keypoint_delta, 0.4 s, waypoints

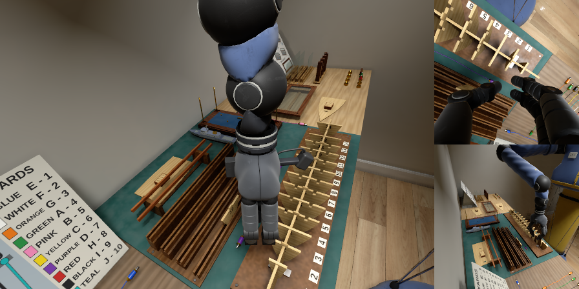R 32 374 238, -2 99 -11, -5 -11 -99, 17, tips 0 -21 176, 15 18 178, -15 18 178. Base. Camera 509, -7 59 80, 99 12 0

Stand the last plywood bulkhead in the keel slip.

R462499555498500494529501509t500501500i500499500m500501500 B500500500
